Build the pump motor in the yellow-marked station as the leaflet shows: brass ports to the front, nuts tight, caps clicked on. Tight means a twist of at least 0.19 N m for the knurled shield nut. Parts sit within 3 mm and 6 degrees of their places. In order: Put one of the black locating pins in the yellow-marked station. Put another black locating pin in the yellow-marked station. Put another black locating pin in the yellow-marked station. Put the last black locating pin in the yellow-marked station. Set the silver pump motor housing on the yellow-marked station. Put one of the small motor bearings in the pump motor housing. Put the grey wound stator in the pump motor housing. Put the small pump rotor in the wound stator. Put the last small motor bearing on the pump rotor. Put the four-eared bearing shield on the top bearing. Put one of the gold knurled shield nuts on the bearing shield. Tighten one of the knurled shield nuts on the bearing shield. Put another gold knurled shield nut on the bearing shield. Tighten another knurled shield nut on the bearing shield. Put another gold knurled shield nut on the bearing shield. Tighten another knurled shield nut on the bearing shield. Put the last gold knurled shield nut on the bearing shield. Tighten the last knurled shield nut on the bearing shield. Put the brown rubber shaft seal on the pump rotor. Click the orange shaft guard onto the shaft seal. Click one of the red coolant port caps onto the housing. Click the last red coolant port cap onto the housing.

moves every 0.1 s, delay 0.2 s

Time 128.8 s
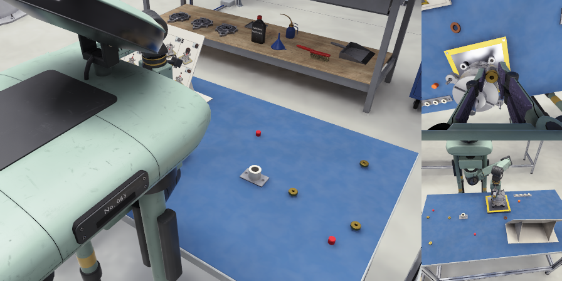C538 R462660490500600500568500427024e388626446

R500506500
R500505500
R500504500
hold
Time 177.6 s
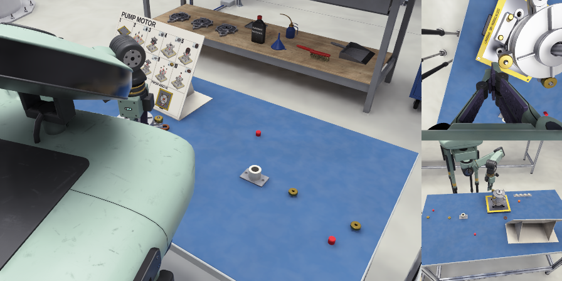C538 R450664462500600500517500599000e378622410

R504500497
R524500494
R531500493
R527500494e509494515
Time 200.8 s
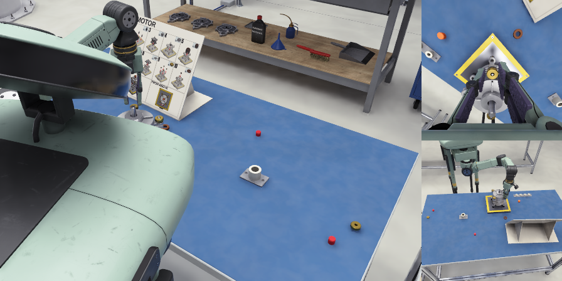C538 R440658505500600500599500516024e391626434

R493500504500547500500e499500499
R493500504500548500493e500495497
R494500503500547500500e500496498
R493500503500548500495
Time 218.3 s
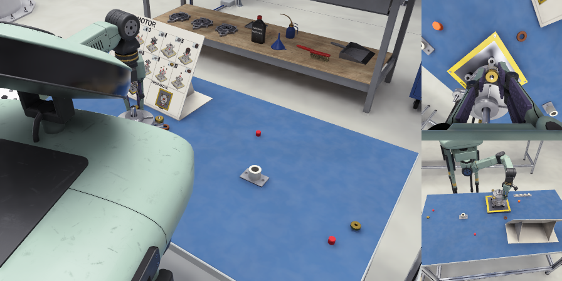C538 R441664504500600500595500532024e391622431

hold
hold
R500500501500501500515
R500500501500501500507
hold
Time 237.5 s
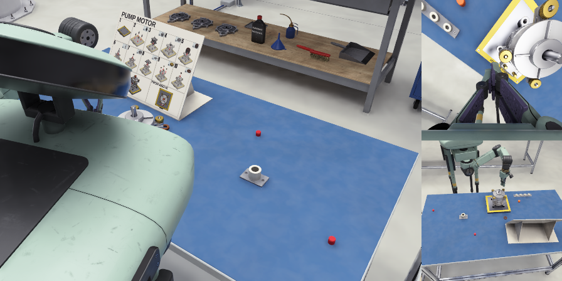C538 R421659474500600500599500513000e374621401

R503512506
R504505511
R504500513
R502500510
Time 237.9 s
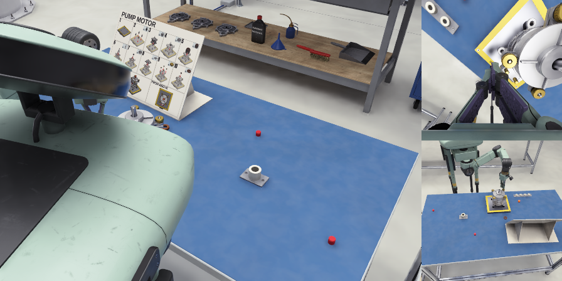C538 R421664475500600500598500518000e373623400

R501500506
hold
hold
hold
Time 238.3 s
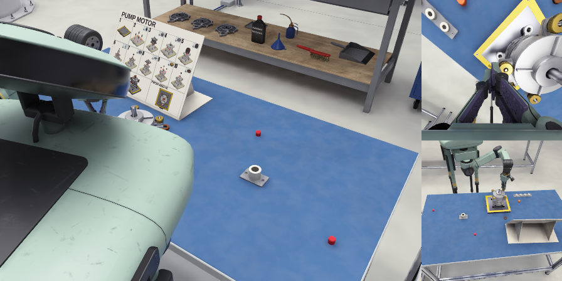C538 R422664478499600500598501518000e375623404

hold
R499500516
R497500529
R496500529
R497500517
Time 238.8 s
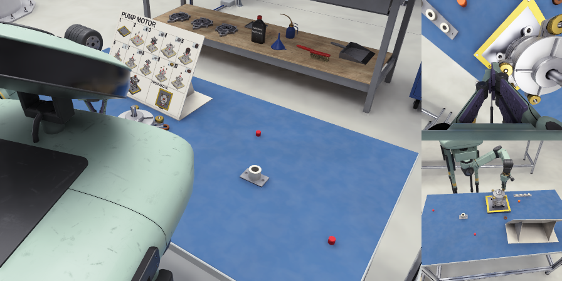C538 R421664480499600500598501518000e375623405

R499500495
R502500475
R505499464
R507499465
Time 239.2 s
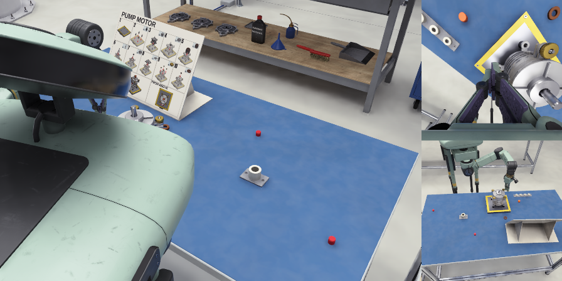C538 R420664487500600500598500518000e377623410

R506500483
R503501504
R498500527499500499500
R495500539
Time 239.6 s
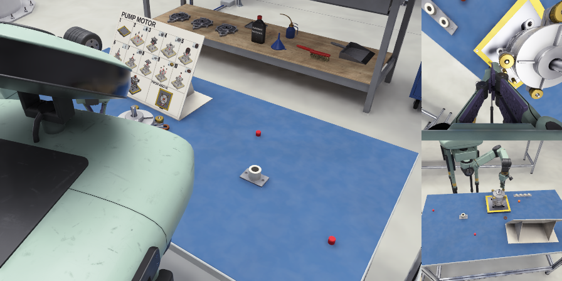C538 R422664475499600501598501518000e374622401

R495500535
R495501520
R499500496
R502500475
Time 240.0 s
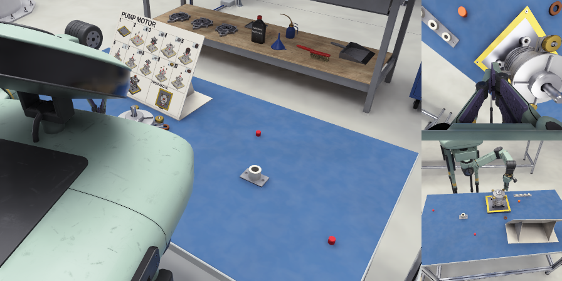C538 R420664486500600499598500518000e377623410

R505499464
R507500466
R506500484
R503500504
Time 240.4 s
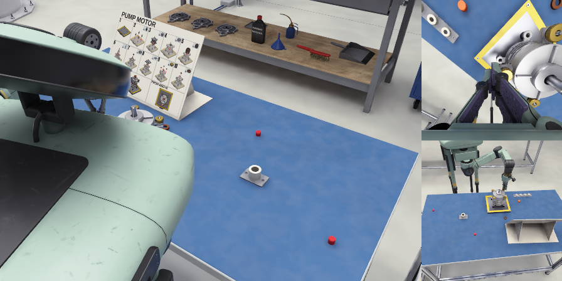C538 R421664479500600500598500518000e375622404

R498500527
R495500538
R495500534
R496501521
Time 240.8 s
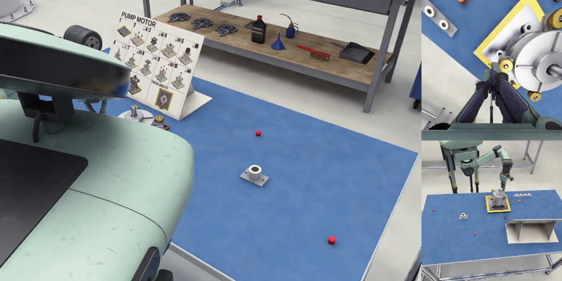C538 R422664479500600500598500518000e375622404

R499500496
R502500475
R505499464
R507500466
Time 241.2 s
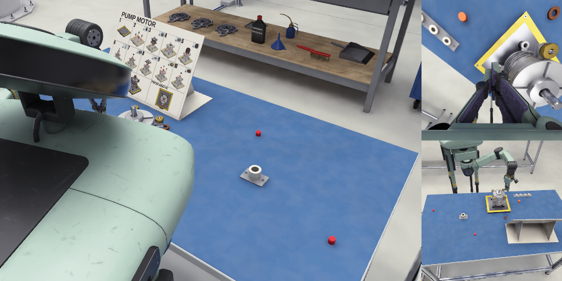C538 R420664487500600500598500518000e377622410

R506501484
R503500505
R498500527
R495500539
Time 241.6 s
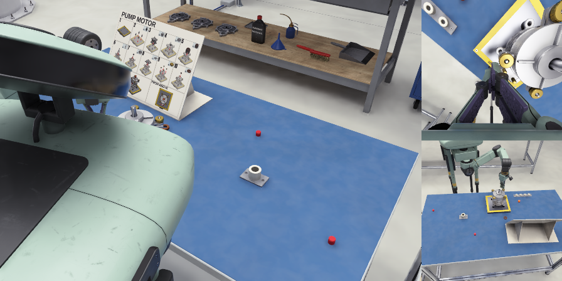C538 R422664475500600501598500518000e374622401

R495500535
R495500520
R499500496
R502500475
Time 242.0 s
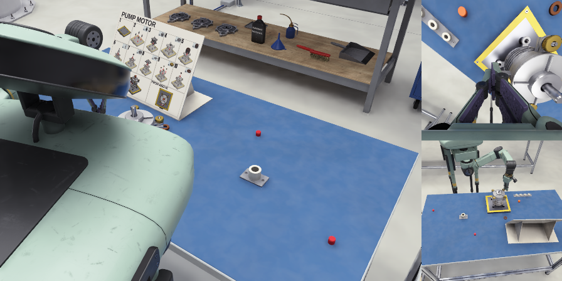C538 R420664486500600499598500518000e377622410

R506500463
R507500466
R506500484
R503500505
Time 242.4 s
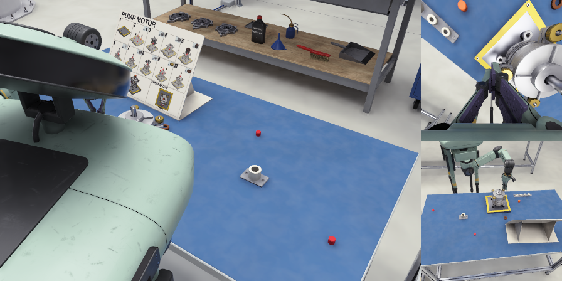C538 R421664479500600500598500518000e375622404

R498500527
R495500539
R495500535
R496501520
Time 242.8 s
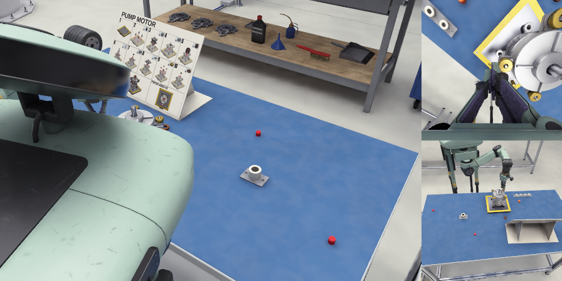C538 R422664479500600500598500518000e375622404

R499500496
R502500475
R505499464
R507500466
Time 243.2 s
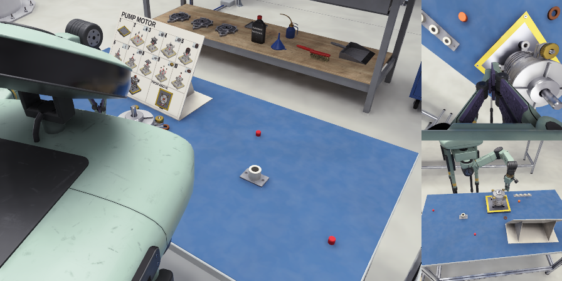C538 R420664485500600500598500518000e376622407

R506501484
R503500505
R498500527
R495500539
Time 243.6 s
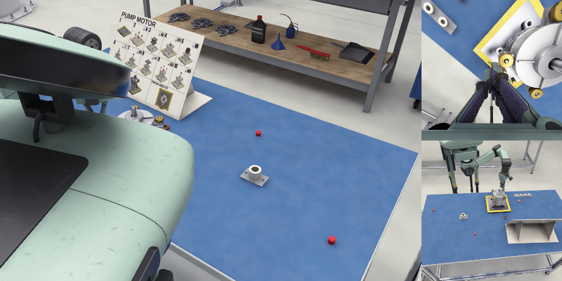C538 R422664474500600501598500518000e374621400

R495500535
R495500521
R499500496
R502500475
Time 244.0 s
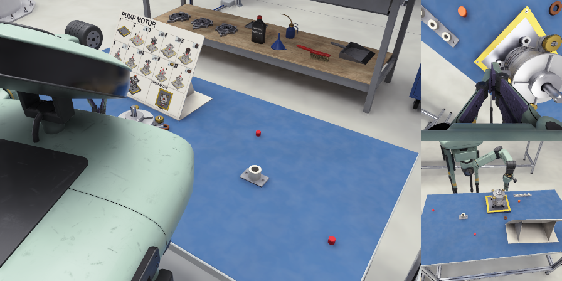C538 R420664486500600499598500518000e377622409

R505500463e488502473
R507500466
R506500484
R503500505
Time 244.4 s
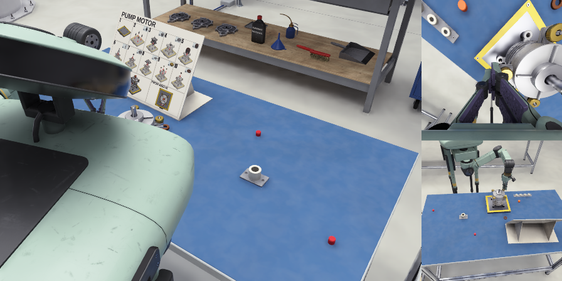C538 R421664479500600500598500518000e375622404

R498500527
R495500539
R495500534
R496500520
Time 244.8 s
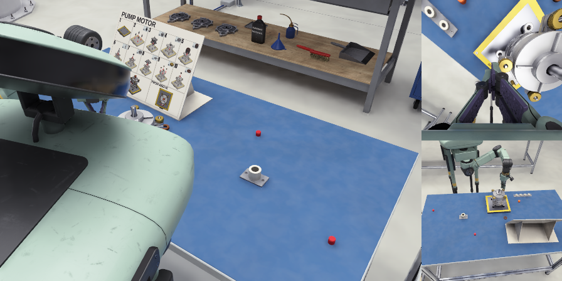C538 R422664479500600500598500518000e375622404

R499500496
R501500475
R503500468
R504500474
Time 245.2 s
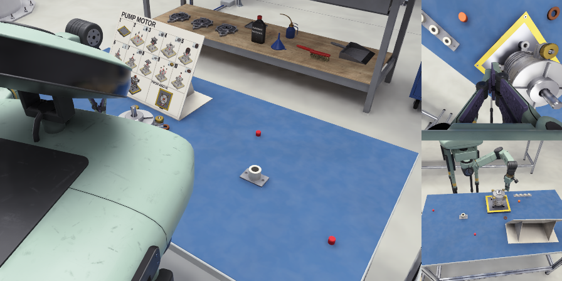C538 R420664487500600500598500518000e377622410

R503501485
R501500494
hold
hold
